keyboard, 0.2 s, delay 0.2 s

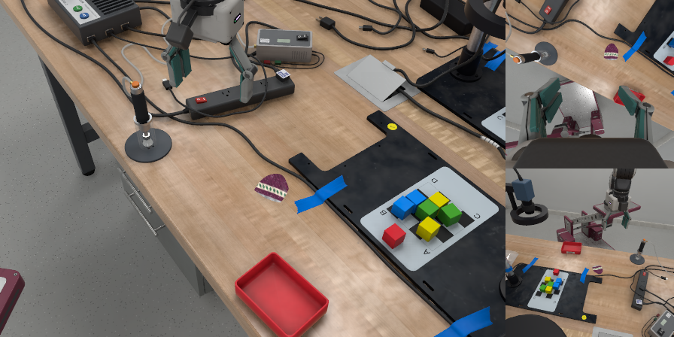R -60 506 615, -1 100 0, 90 1 -43, 95. Camera 739, 0 75 66, 100 0 0

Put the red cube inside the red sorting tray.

> d41 f20 s16 e4 x22
